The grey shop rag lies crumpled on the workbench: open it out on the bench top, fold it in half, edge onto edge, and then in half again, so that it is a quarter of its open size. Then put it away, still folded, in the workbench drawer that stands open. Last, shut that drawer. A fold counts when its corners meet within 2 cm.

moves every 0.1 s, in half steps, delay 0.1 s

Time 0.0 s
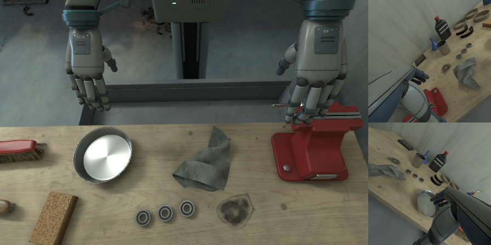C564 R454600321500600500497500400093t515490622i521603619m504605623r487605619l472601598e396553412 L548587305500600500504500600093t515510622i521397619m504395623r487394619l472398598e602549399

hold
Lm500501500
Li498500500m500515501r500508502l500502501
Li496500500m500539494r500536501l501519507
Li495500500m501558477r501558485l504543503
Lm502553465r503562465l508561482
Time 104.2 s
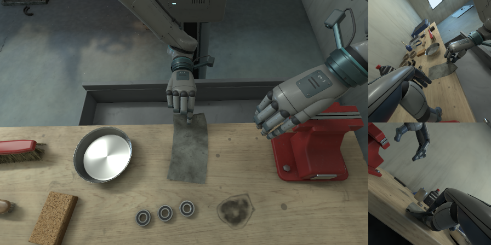C564 R501628313500569428501428431000t516542623i516560622m506538588r492532578l482532570e445548379 L545599299500600500594500534060t515490622i521415623m504415623r487415619l472413605e602573380

hold
Rt499502499i500499500
Rt499502499i501496499
Ri501495499
Rt499501499
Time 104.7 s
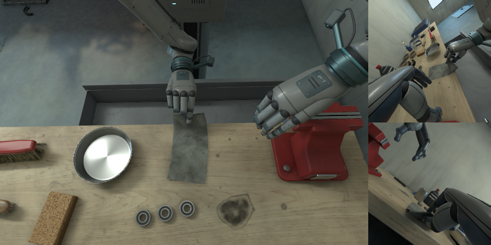C564 R501628313500570428501428430000t516541623i516563622m506537587r492532578l482532570e445548379 L545599299500600500594500534060t515490622i521415623m504415623r487415619l472413605e602573380

Ri499503501
hold
Rt499501499
Ri500498500
Ri501496499
Rt499500500i501495499
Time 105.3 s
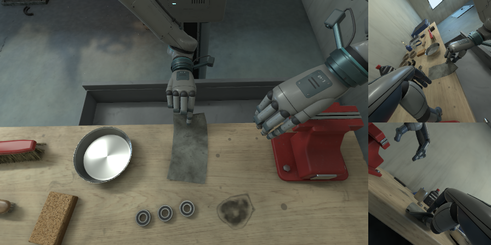C564 R501628313500570428501428430000t516540622i516564622m506537587r492532578l482532570e445548379 L545599299500600500594500534060t515490622i521415623m504415623r487415619l472413605e602573380

hold
Ri499504501
hold
Ri499503501
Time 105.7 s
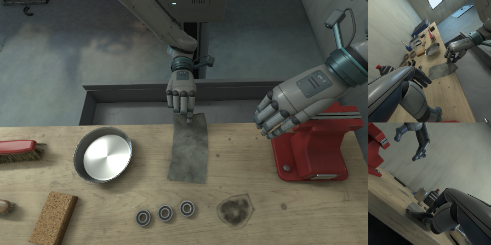C564 R501628313500570428501428430000t516539622i516561622m506537587r492532578l482532570e445548379 L545599299500600500594500534060t515490622i521415623m504415623r487415619l472413605e602573380

Ri500497499
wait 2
Ri499504501
Ri499505501
hold
Ri500499500
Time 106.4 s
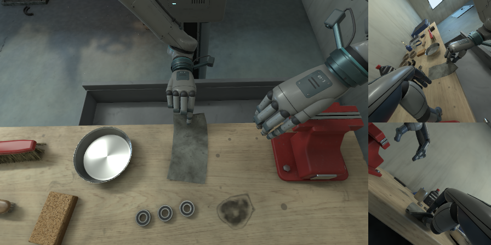C564 R501628313500570428501428431000t516539623i516563622m506537587r492532578l482532570e445548379 L545599299500600500594500534060t515490622i521415623m504415623r487415619l472413605e602573380

hold
Ri500497500
Ri500496499
Ri501495499
hold
Ri499503501
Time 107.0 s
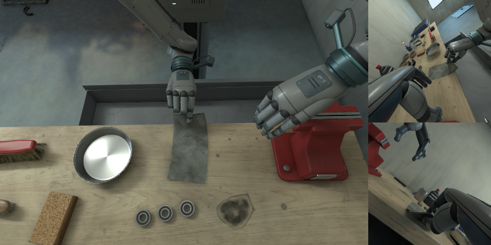C564 R501628313500570428501428430000t516539622i516558621m506537587r492532578l482532570e445548379 L545599299500600500594500534060t515490622i521415623m504415623r487415619l472413605e602573380

Ri500501500
Ri500499500
hold
Ri499504501
Ri500497499
Ri500496499
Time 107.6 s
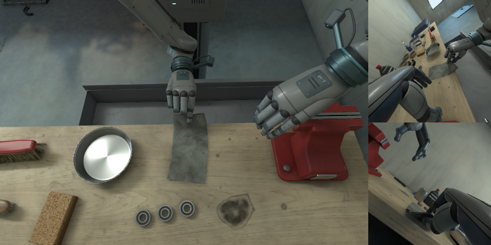C564 R501628313500569428501428431000t516539623i516560622m506537587r492532578l482532570e445548379 L545599299500600500594500534060t515490622i521415623m504415623r487415619l472413605e602573380

Rt499496499i500501500
Rt499491499i499508501
Rt499491500
Ri499505501
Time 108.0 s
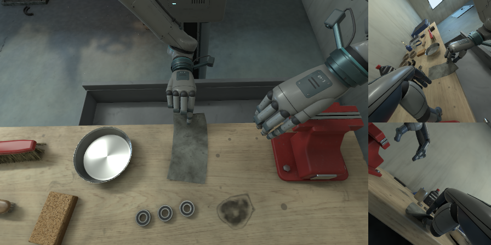C564 R501628313500570428501428430000t515534622i516562622m506536587r492532578l482532570e445548379 L545599299500600500594500534060t515490622i521415623m504415623r487415619l472413605e602573380

hold
hold
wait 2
Rt501507499i501495499
hold
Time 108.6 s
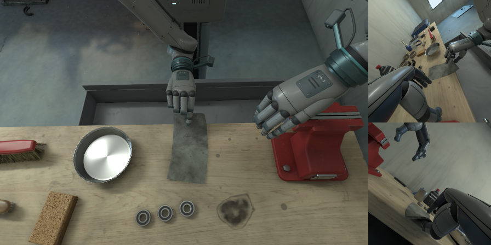C564 R501628313500570428501428430006t515530622i515565623m506536587r492532578l482532570e445548379 L545599299500600500594500534060t515490622i521415623m504415623r487415619l472413605e602573380

Ri500497500
Rt500504500i500502500
hold
Rt499503500i500497499
Rt499504500
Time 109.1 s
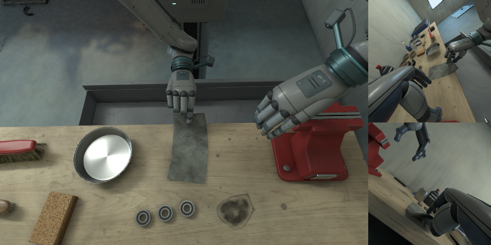C564 R501628313500570428501428431000t515538622i516563622m506536587r492532578l482532570e445548379 L545599299500600500594500534060t515490622i521415623m504415623r487415619l472413605e602573380

hold
Rt500504500i499504501
Rt500504500i499506501
Rt500505500i499505501
Rt500506499i500501500
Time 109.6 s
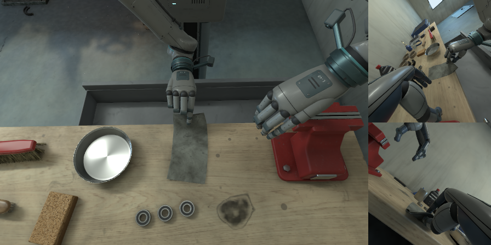C564 R501628313500570428501428430000t515540623i516562622m506537587r492532578l482532570e445548379 L545599299500600500594500534060t515490622i521415623m504415623r487415619l472413605e602573380

Rt500507499
hold
Ri500501500
Rt499507498
hold
Rt500506497i500502500r500499499
Rt499503499i499505501r500499500
Rt499506499i500501501
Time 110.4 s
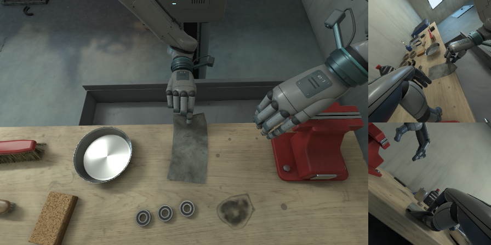C564 R501628313500570428501428430000t516542623i516565622m506538588r492532578l482532570e445548379 L545599299500600500594500534060t515490622i521415623m504415623r487415619l472413605e602573380

hold
Ri500495500
Ri500495499
Ri500495499
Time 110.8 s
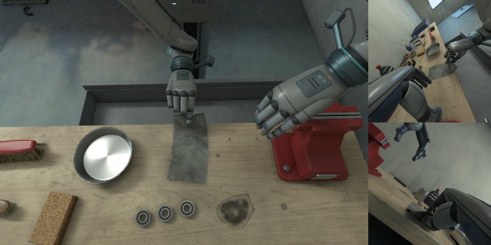C564 R501628313500570428501428430000t516542624i515565623m506538588r492531578l482532571e445548379 L545599299500600500594500534060t515490622i521415623m504415623r487415619l472413605e602573380

hold
Ri500502501
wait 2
Rt499504498i500498500
Ri501496499
Ri501495499
Rt498503498
Ri499504501
hold
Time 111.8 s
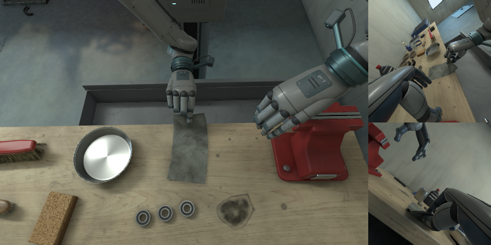C564 R501628313500570428501428430000t516542623i517559622m506538588r492531578l482532571e445548379 L545599299500600500594500534060t515490622i521415623m504415623r487415619l472413605e602573380

Rt499502499i499503501
Ri500497499
hold
Rt499502499
Ri500504501
Rt499501499i499505501
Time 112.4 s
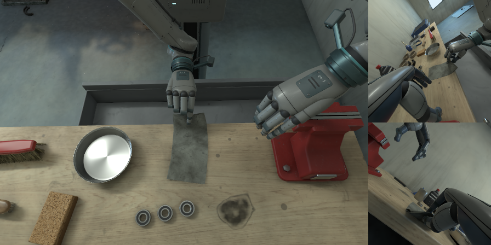C564 R501628313500570428501428430000t516541623i516560621m506537587r492531578l482532571e445548379 L545599299500600500594500534060t515490622i521415623m504415623r487415619l472413605e602573380

hold
Ri500499500
Rt499501499i501496499
hold
Rt499500500i500497500
Ri499503501
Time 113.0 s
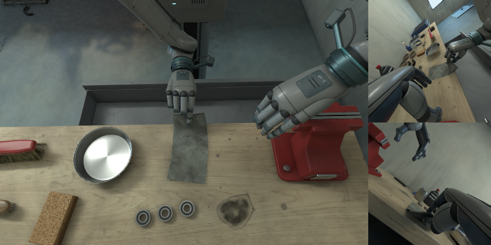C564 R501628313500570428501428430000t516540622i516561622m506537587r492531578l482532571e445548379 L545599299500600500594500534060t515490622i521415623m504415623r487415619l472413605e602573380

hold
Ri500497500
Rt499500499
hold
Ri501495499
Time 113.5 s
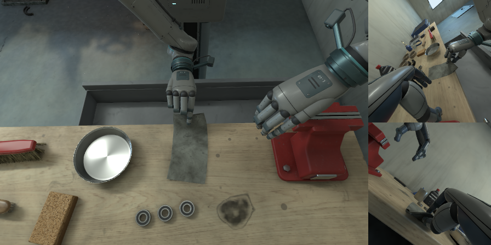C564 R501628313500570428501428430000t516539623i516560622m506537587r492531578l482532571e445548379 L545599299500600500594500534060t515490622i521415623m504415623r487415619l472413605e602573380

Ri501496499
Rt500499500i501496499
Ri500496499
Ri500498500
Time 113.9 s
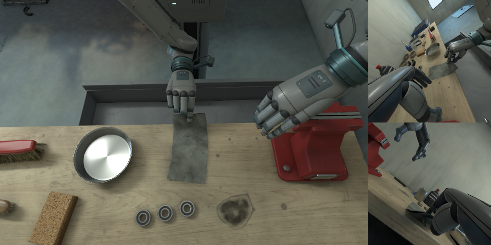C564 R501628313500570428501428430000t516538622i517555621m506536587r492531578l482532571e445548379 L545599299500600500594500534060t515490622i521415623m504415623r487415619l472413605e602573380

Ri500498500
Ri501496499
hold
Ri501496499
Ri500496499
Rt500510496i501491497m500499499r500500498l501500499
Rt502521491i503482492m500498496r500499496l501499497
Rt504531484i506473485l502499496
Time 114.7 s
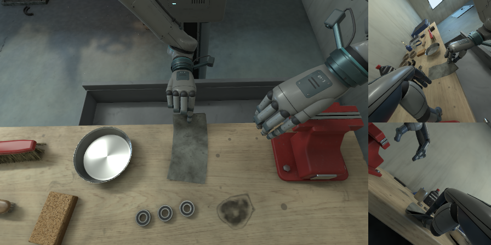C564 R501628313500570428501428430000t515537622i517552620m506536586r492531578l482532570e445548379 L545599299500600500594500534060t515490622i521415623m504415623r487415619l472413605e602573380

Rm500498496r500499496l502499496
Rm500498496r500499496l502500496
Rm500498496r500499496l501499496
Rm500498496r500499496l501499496
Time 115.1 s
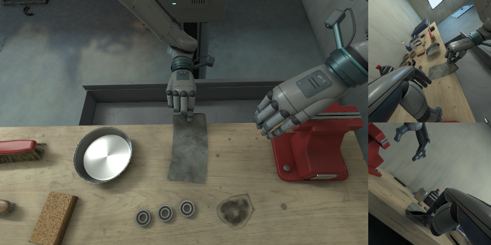C564 R501628313500570428501428430000t515538622i517552620m506534582r492530573l483531565e445548379 L545599299500600500594500534060t515490622i521415623m504415623r487415619l472413605e602573380

Rm500499496r500499496l501499496
Rm501499496r500499496
Rm501499496r500499496l501500497
Rm501499496r500499496
Rm500499496r500500496
